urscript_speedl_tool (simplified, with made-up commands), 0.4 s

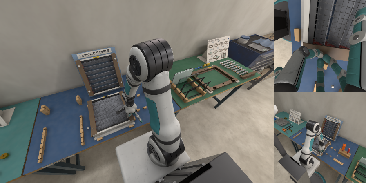R -54 776 408, 1 100 0, 37 0 93, 14, tips 0 -14 146, 108 -35 134, 9 12 146, -9 13 146, -109 -36 133. Base. Camera 846, 0 76 64, 100 0 0

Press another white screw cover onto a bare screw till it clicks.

speedl(in_tool([-0.001, 0.001, -0.006, 0.00, 0.00, 0.00]), a=5)
rq_move(234)
set_thumb([0.000, -0.003, 0.003])
set_index([0.012, -0.002, -0.010])
set_middle([0.000, 0.000, 0.000])
set_ring([-0.003, 0.002, 0.003])
set_little([-0.008, -0.002, -0.009])
set_base([0.000, 0.000, 0.000])
